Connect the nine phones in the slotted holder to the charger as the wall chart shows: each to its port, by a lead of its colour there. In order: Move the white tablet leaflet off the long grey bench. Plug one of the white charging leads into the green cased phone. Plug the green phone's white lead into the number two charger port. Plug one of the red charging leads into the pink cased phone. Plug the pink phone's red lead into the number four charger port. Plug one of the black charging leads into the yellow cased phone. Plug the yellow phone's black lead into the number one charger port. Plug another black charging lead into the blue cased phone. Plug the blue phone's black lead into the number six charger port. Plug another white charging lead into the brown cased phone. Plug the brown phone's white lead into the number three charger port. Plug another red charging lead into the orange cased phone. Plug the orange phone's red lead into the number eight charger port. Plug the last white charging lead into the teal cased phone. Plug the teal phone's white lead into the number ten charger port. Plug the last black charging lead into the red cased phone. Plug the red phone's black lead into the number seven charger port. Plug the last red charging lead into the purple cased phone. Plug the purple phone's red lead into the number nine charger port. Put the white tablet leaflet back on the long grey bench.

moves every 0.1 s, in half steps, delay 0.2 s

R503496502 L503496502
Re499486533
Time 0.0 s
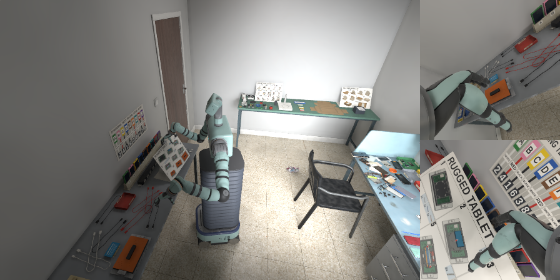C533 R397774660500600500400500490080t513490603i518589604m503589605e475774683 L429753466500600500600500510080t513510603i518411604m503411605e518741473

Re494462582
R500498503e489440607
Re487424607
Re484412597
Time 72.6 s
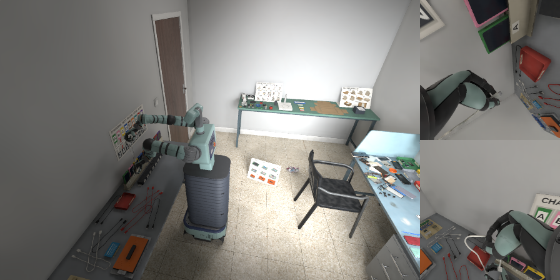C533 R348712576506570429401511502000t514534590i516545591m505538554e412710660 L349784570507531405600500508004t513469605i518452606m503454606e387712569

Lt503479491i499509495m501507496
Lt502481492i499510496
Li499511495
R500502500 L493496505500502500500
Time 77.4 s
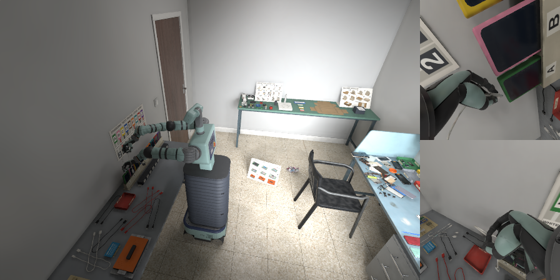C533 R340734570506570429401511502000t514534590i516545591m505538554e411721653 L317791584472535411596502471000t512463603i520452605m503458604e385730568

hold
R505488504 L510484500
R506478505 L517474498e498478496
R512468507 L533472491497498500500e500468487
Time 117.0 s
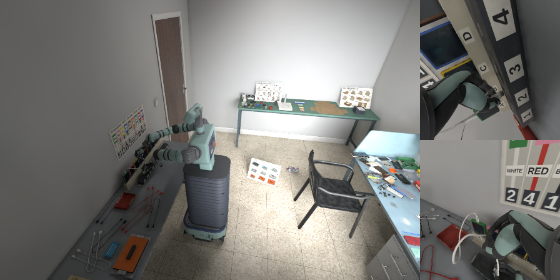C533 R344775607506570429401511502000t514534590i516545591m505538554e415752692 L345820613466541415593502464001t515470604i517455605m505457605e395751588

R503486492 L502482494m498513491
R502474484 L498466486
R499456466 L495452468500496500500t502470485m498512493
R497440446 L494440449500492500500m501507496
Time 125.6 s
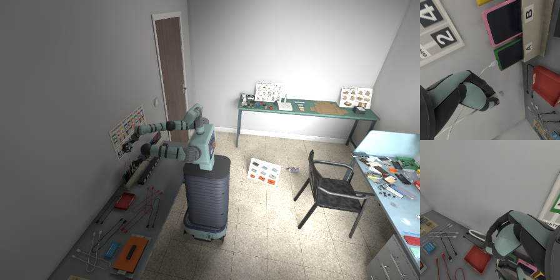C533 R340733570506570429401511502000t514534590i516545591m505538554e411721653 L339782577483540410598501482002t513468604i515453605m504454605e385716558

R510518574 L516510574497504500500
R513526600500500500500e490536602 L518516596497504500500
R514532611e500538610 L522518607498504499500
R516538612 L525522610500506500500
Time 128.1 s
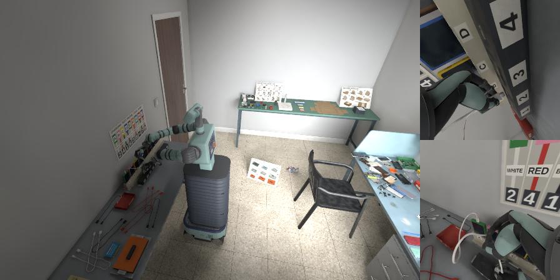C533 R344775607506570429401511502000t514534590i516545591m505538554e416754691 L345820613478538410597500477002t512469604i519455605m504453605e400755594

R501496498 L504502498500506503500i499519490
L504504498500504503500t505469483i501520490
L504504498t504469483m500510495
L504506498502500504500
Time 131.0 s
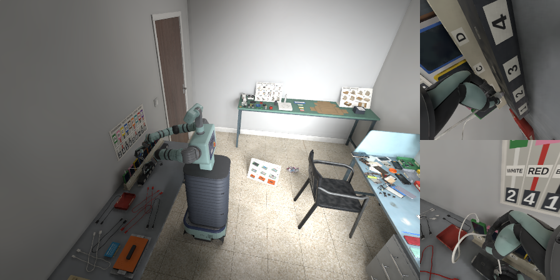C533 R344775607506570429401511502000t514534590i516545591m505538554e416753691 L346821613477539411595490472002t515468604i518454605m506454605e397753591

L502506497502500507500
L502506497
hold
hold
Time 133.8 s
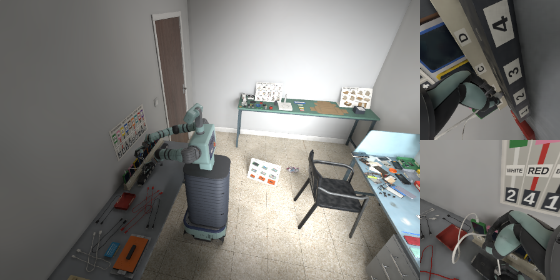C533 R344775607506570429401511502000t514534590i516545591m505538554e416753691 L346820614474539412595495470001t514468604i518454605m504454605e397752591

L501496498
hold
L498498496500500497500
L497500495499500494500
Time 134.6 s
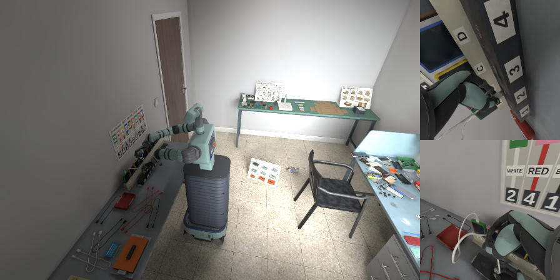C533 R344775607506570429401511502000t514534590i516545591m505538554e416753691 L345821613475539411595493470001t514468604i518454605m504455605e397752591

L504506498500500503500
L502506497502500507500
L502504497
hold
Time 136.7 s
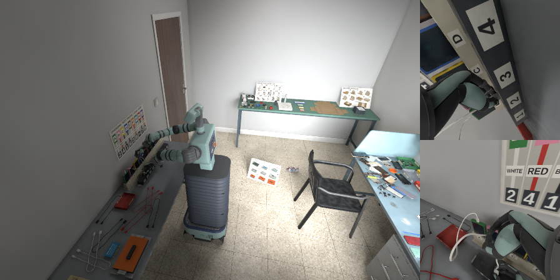C533 R344775607506570429401511502000t514534590i516545591m505538554e416754691 L346824613474539412595497470003t512469604i518453605m503453605e399756592

L507486513t500501499i500497500m500497500
L514478527t500504499i500494500m500494500
L527468524506500499500t501510499i500489500m500489500
L543458514514498498500t501509500
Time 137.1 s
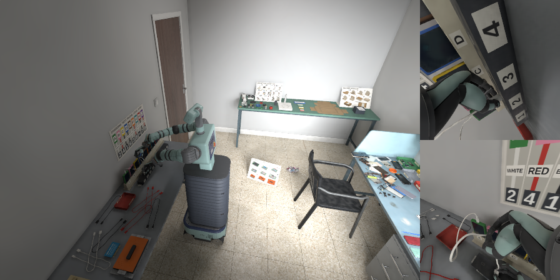C533 R344775607506570429401511502000t514534590i516545591m505538554e416753691 L346822615474539412595497470009t512472604i518451605m504451605e400755594

L565444498521494496500e463426476
L584432485528490494500t500502501e462404467
L596422476533490493500
R504498498 L596416469536488493500
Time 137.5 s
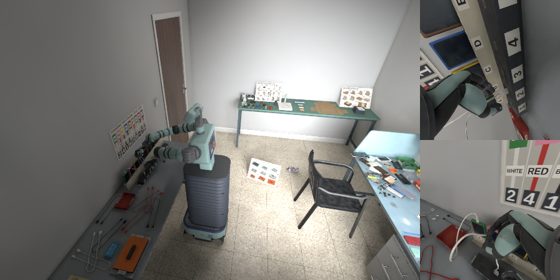C533 R344775607506570429401511502000t514534590i516545591m505538554e416754691 L355815618475548416596499471027t513481604i518441605m504441605e395745591

R507500495503502502500 L572416442535490492500
R507502491503504505500 L541420413535492492500
R507504488503506505500 L515426392533494491500e484434337
R507504485505506507500 L495430381532496489500
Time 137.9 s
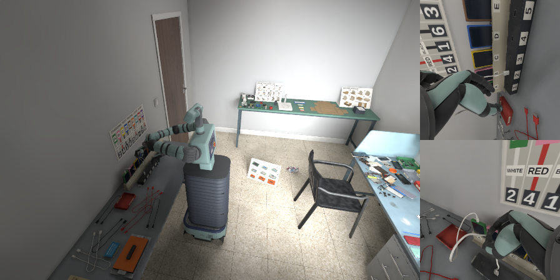C533 R344775606504571429400509503000t514534590i516545591m505538554e416754691 L374796608483573433597501476028t513482605i518440605m504440605e387715571

R508506483505506507500 L484430382532498492500
R513508480505506509500 L478422393532498495500
R522516472512514517500 L465408419533500503500
R528522461517522526500 L452394444536502513500
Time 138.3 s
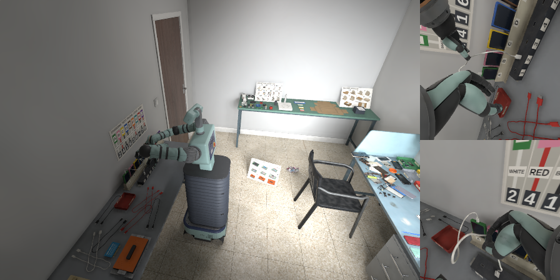C533 R345778603497573432400504508000t514534590i516545591m505538554e416756689 L373781584489588455597501477028t513481605i518440605m504440605e393707528

R530526455521526532500 L443390465536504519500
R530528452519526533500i500497499 L437390476535504520500
R529528451518526532500t501496505i499504506m500499502e517538427 L437392480533504519500
R527528453518524529500t500478514i497522514m500500505 L441398481532506518500
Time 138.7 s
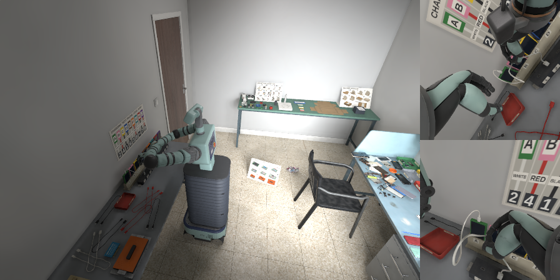C533 R349782596476578443403486521000t514534590i516545591m505538554e417763682 L363762574482596478596513477028t513481605i518440605m504440605e408704507

R524522463516520525500t499466514i497532513m500498506 L454416484529504515500
R520516475513516518500t499469508i498530506m500499506 L467438489521502512500
R510504487507510511500t499481501i500517500e502502471 L480460497512502507500
R504496498503504505500t499491499i500507499e492488491 L492480501
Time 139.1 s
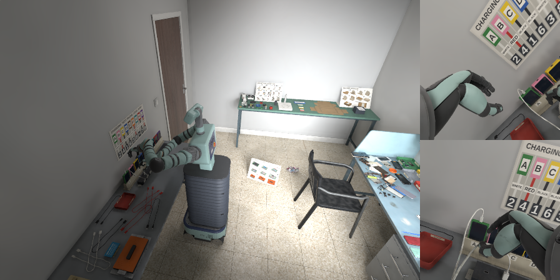C533 R354789585448576461415460534032t514510605i513571606m505536559e422771664 L349739570469595504593531480028t513481605i518440605m504440605e420703498

R501492506 L498492503503500502500
R498488506e492484504
R498488506t500499500e491484505
R499488507
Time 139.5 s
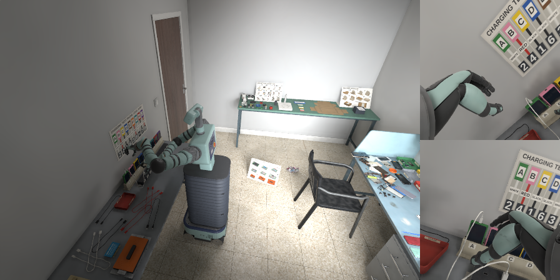C533 R354789585445575464417456536050t513496605i513583605m505536562e420769664 L346736570467594508592534481028t513481605i518440605m504440605e420703497

R501486508
R504482508 L503496502
R513470513
R523458519
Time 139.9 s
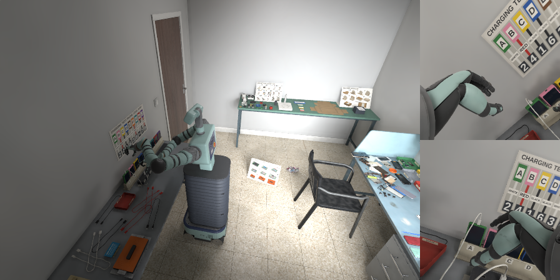C533 R354786586445575465418456536051t513496605i513583605m505536562e419768665 L346736570466594508592535481028t513481605i518440605m504440605e420703497

R528448520e498498519
R527444521e498494516
R521436525e498494516
R517430526e494490513
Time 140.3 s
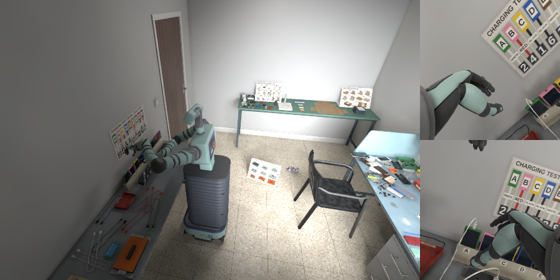C533 R358777590445575464417456536051t513496605i513583605m505536562e419768669 L346736570466594508592535481028t513481605i518440605m504440605e420703497

R511438524e494490511
R506454518e495490506
R504474511
hold
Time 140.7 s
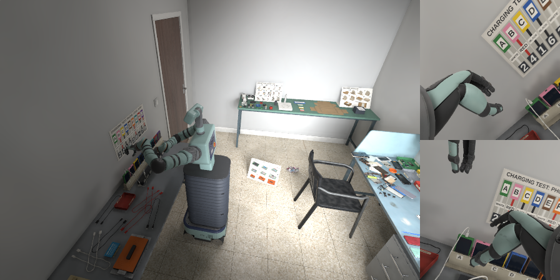C533 R361764595445575464417456536051t513496605i513583605m505536562e418766672 L346736570466594508592535481028t513481605i518440605m504440605e420703497

hold
hold
hold
hold
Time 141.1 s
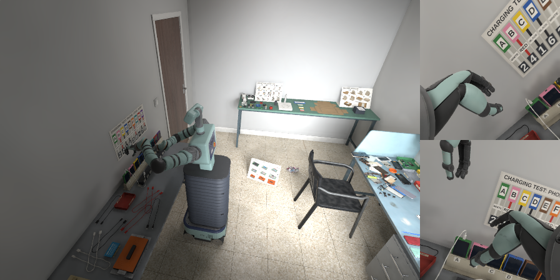C533 R361762596445575465417456536051t513496605i513583605m505536562e418766672 L346736570466594508592535481028t513481605i518440605m504440605e420703497

R503496502 L505496507
hold
hold
R503496502
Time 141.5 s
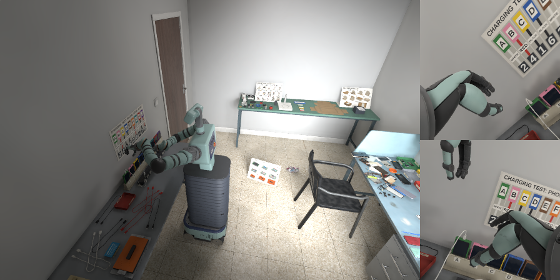C533 R361762596445575465417456536051t513496605i513583605m505536562e418766672 L346736570466594508592535481028t513481605i518440605m504440605e420703497

hold
Ri500499500
R505494517501500498500t500504497i500493493 L503498502
R509490537504500498500t500508493i500488487 L506500505
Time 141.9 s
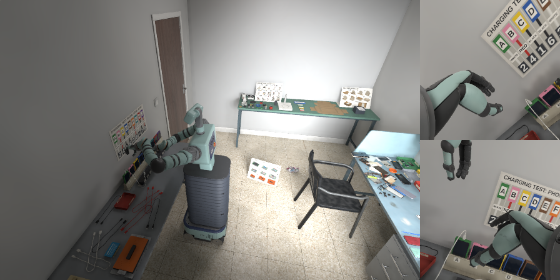C533 R361762596445575465417456536051t513496605i513582605m505536562e418766672 L346736570466594508592535481028t513481605i518440605m504440605e420703497

R512486566508500496500t500512487i500489487e504504547 L508502509
R516482592512502494500t500511488i501491492e509504563 L508504509
R519478607515502491500t500510492i501490497e512504571 L510506510
R520476616517502491500t500509497i501490500e517500575 L511506512
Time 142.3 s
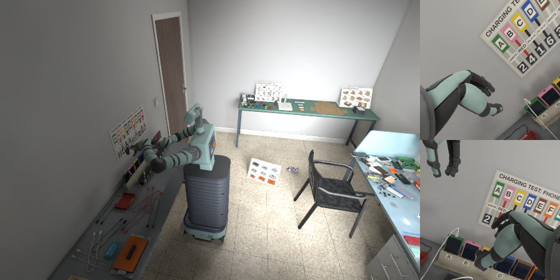C533 R364760609447579469416457533030t513509594i513567592m505536562e420767682 L347737571466594508592535481028t513481605i518440605m504440605e420703498

R519476617517502491500t501511499i501490500e522496579 L510508510
R519476617517502491500t501510500i500495500e525492578 L510508510
R521478619517502491500t501507500i500496500e528486581 L510508510
R519476620517502491500t501504500i500498500e534480583 L510508510
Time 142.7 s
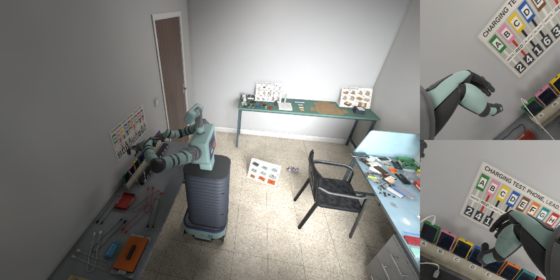C533 R368755635452585480414459529013t514521591i514556592m505536562e425767699 L349739573466594508592535481028t513481605i518440605m504440605e419703498

R519476620519502489500t500495499i501496499e539476582 L511506512
R521476621519502489500t499494500i500499500e545470582 L513506510
R521476621517502491500t500502500 L511508509
R521474619517502491500t500502500i500499500 L510508510
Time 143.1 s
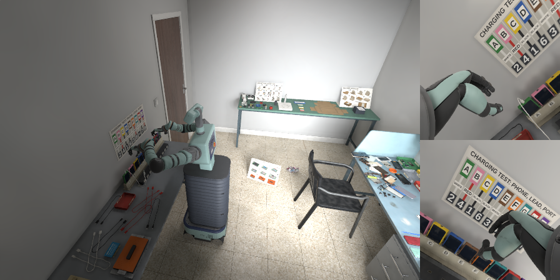C533 R373751662458591492411461524012t514520590i515553591m505536562e434762718 L351742575466594508592535481028t513481605i518440605m504440605e418704499

R518476612517502491500t500499500i500501500 L508508509
R518480606515502491500t501502500 L509508507
R515482584512502494500t500502499i500498499 L508506506
R511486557508502496500t500501500i499500500e531492519 L506502505
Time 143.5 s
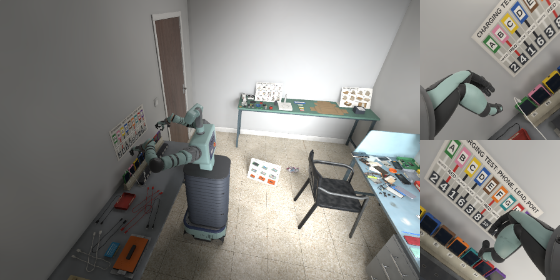C533 R377746687464593503409465520011t514521591i515554592m505536562e448755733 L352744577466594508592535481028t513481605i518440605m504440605e416704500

R505490532505502497500t500500499i500499500e514498508
Rt500502500i500501500
R503498500t500502500i500501500
hold
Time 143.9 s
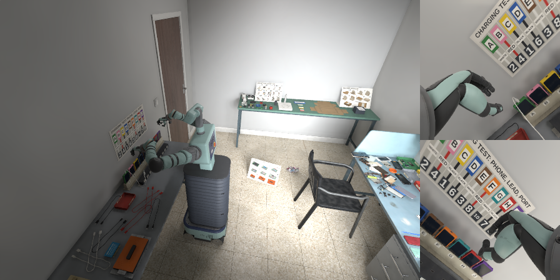C533 R378745695467594507408466520008t514524590i515553591m505536562e452754735 L353745578466594508592534481028t513481605i518440605m504440605e416704500

hold
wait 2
L502498497
hold
hold
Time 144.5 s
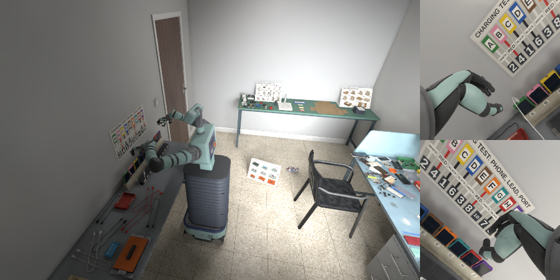C533 R378745695467594507408466520007t514525590i515554591m505536562e453754736 L353745578466594508592535481028t513481605i518440605m504440605e416704500

hold
R501496496
R497492485503496502500e495482503
R494488469506492502500e494454511
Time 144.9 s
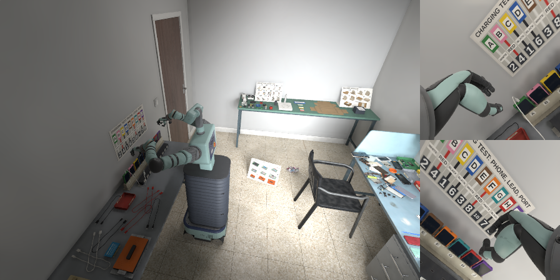C533 R378745695467594507408466520007t514525590i515554591m505536562e452754735 L353745578466594508592535481028t513481605i518440605m504440605e416704500

R493488461506490502500e494430513
R494492462506490502500e502412517
R496496473504492501500e512398517
R501500493503496500500e526392516
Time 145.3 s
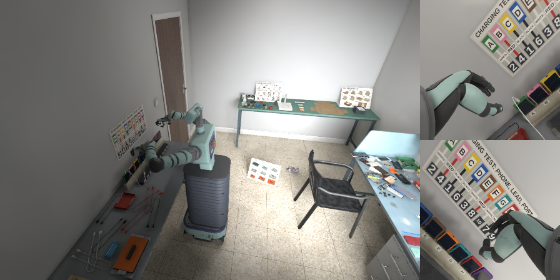C533 R376744688465593510408464512007t514525590i515554591m505536562e451739738 L353745578466594508592535481028t513481605i518440605m504440605e416704500

R506502515498502499500e537402511
R509502533494506498500e548416510 Le499500502
R513500538491508498500e549432506
R513498536490510500500e542454505
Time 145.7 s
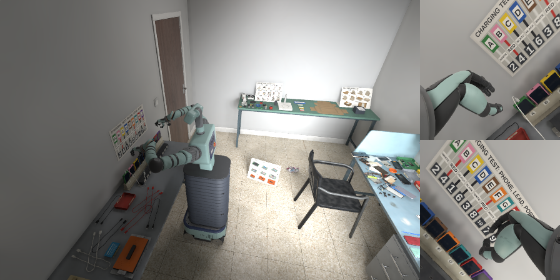C533 R376745690466593510407465513007t514525590i515554591m505536562e459718741 L353745578466594508592534481028t513481605i518440605m504440605e416704500

R509498525493508499500e526474503
R504498511e510488500
hold
hold
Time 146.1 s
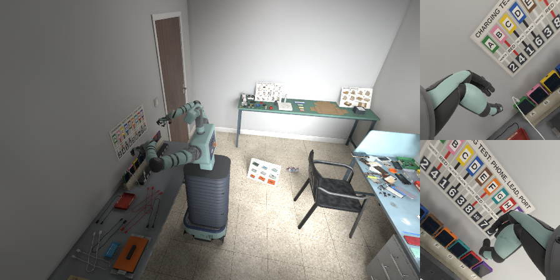C533 R378745695466594507408466520007t514525590i515554591m505536562e466711742 L353745578466594508592535481028t513481605i518440605m504440605e416704500

hold
hold
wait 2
R504498498
hold
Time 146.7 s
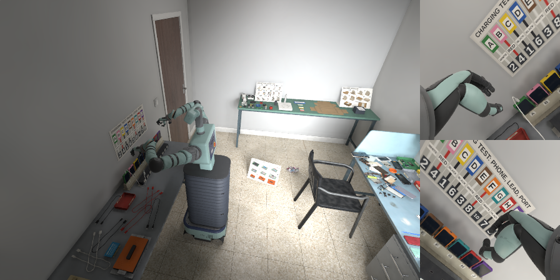C533 R378745695467594508408466520007t514525590i515554591m505536562e466711742 L353745578466594508592535481028t513481605i518440605m504440605e416704500

hold
R501496498
B499503500
B497509500
B494517500
R503494490500500500500 B491525500
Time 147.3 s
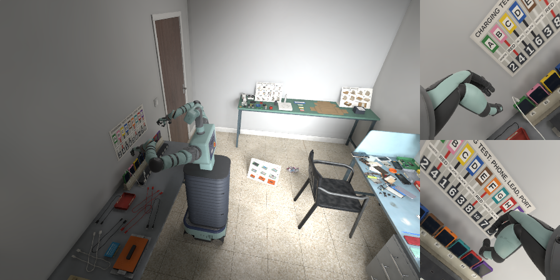C533 R378745694467594507408466520007t514525590i515554591m505536562e466711740 L353745577466594508592534480028t513481605i518440605m504440605e416704498

B488533500
B485541500
L502498494500500500500 B483547499
B482552499
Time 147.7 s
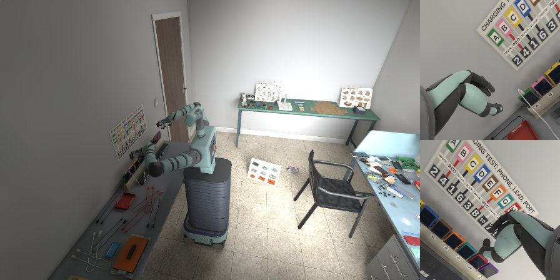C533 R380745679467594507408466520007t514525590i515554591m505536562e468711725 L355745561466594508592535481028t513481605i518440605m504440605e419704483

B480557500
B478561500
B477563499
B477564499
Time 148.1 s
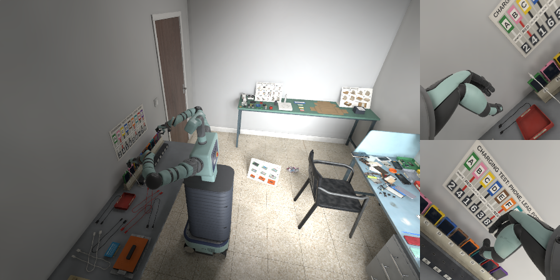C533 R383745653467594507408466520007t514525590i515554591m505536562e472711699 L358745536467594508592534480028t513481605i518440605m504440605e421704457

B477564500
R502498501 B477563500
B478561500
B480557500
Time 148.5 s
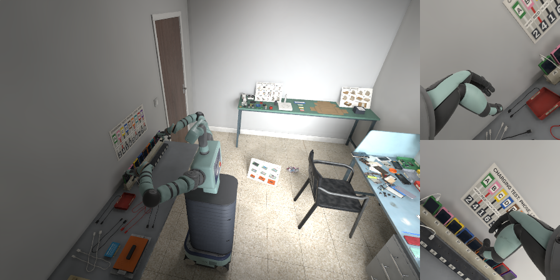C533 R388745622467594507408466520007t514525590i515554591m505536562e476711669 L362745505466594508592534480028t513481605i518440605m504440605e425704427

B482552499
B483547499
B485540500
B488533500
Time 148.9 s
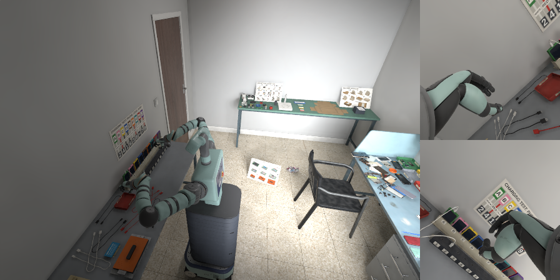C533 R391745597467594508408466520007t514525590i515554591m505536562e479711644 L365745480467594508592534480028t513481605i518440605m504440605e428704403

B491526500
L502496507 B494517500
B497508500
hold
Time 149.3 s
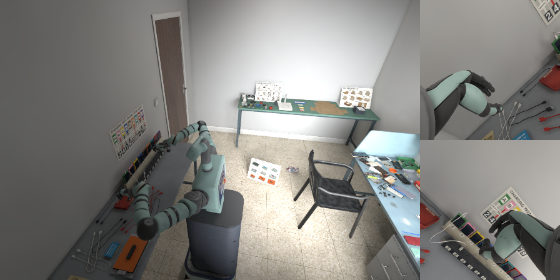C533 R393745585467594508408466520007t514525590i515554591m505536562e481711632 L367745467466594508592534480028t513481605i518440605m504440605e430704391

hold
hold
hold
hold
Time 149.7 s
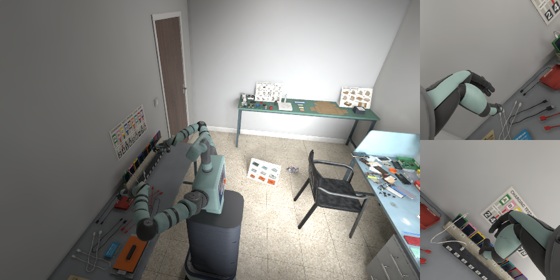C533 R393745585467594507408466520007t514525590i515554591m505536562e481711631 L367745468467594508592534480028t513481605i518440605m504440605e430704390

hold
hold
hold
R501500498
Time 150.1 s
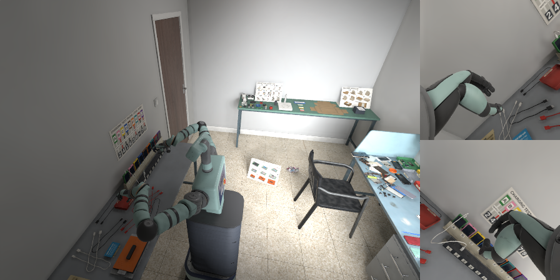C533 R393745585467594507408466520007t514525590i515554591m505536562e481711631 L367745468466594508592534480028t513481605i518440605m504440605e430704390

R496508486498502499500
R487520472498506496500
R475536452497510495500
R465550434495514493500
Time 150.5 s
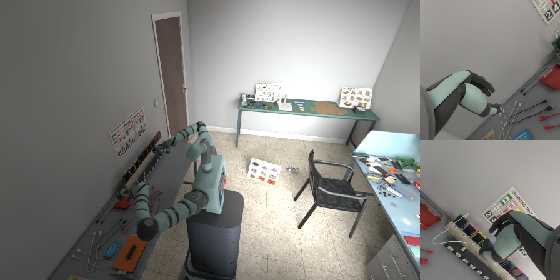C533 R391748582468595507408468522007t514525590i515554591m505536562e476712630 L368745468466594508592534480028t513481605i518440605m504440605e430704390

R460560425493516492500
R458562418493518489500
R458564415493518489500
R456564417493518492500
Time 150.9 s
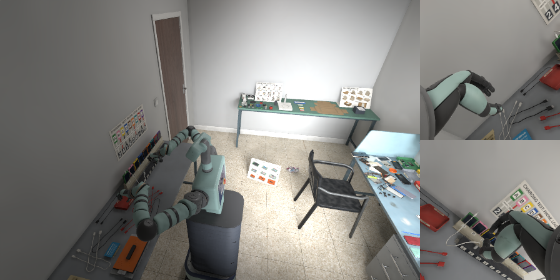C533 R382761566476597506410476535007t514525590i515554591m505536562e453719619 L367745468467594508592534480028t513481605i518440605m504440605e430704390

R458568418493518492500
R459570419492518491500e433538411
R462576426492518491500
R467582433492518491500
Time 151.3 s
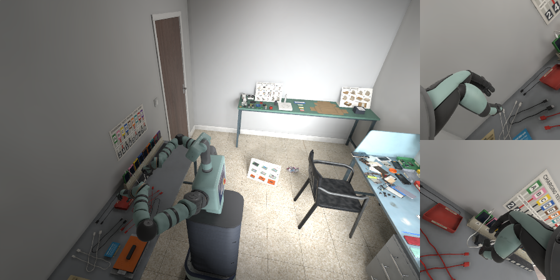C533 R372777548484599504414484549007t514525590i515554591m505536562e435728600 L367745468466594508592534480028t513481605i518440605m504440605e430704390

R472590442492514494500
R477598451494512495500
R483604461494512495500
R486606469494512495500
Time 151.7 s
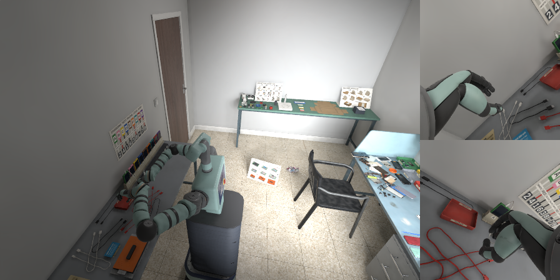C533 R365798534491600500420493559007t514525590i515554591m505536562e428740582 L367745467467594508592534480028t513481605i518440605m504440605e430704390

R490598474494510495500
R492586478495510496500e506548438
R492566484496508499500e507534447
R496542489497504500500
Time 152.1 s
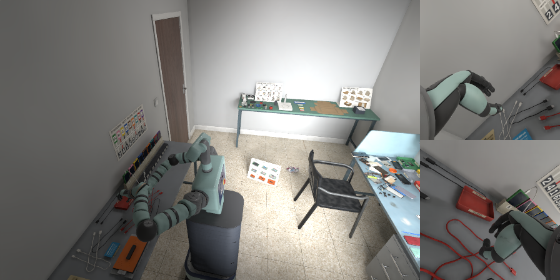C533 R362820527496600497425499566007t514525590i515554591m505536562e428753568 L367745468467594508592534480028t513481605i518440605m504440605e430704390

R500518497
R502504504
hold
hold
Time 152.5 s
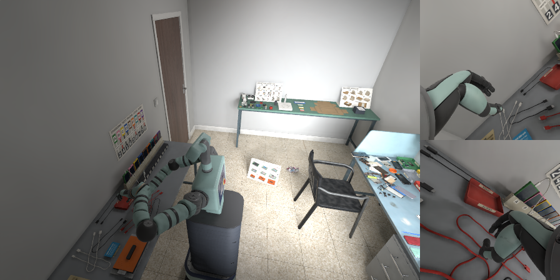C533 R361826526496600497426500568007t514525590i515554591m505536562e429756563 L367745468467594508592534480028t513481605i518440605m504440605e430704390

hold
hold
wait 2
R502496504
hold
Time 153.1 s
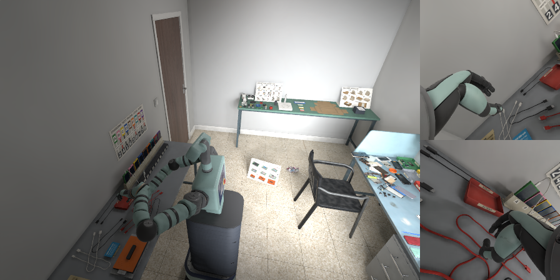C533 R361826526496600496426500568007t514525590i515554591m505536562e429756563 L367745467467594508592534480028t513481605i518440605m504440605e430704390

hold
hold
R495514491500502500500
R485530483500504500500
R485532483500506500500
